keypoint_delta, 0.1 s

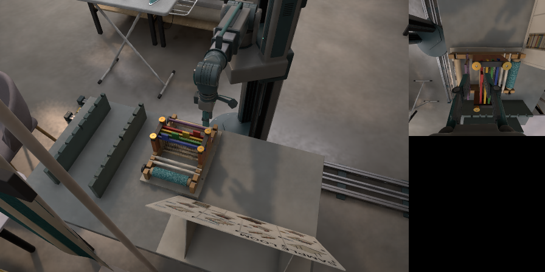R 5 860 708, -1 100 0, -28 0 -96, 31. Base. Camera 1109, -1 81 59, 100 1 0

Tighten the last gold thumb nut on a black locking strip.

R500464500500500500500500500 B500500500
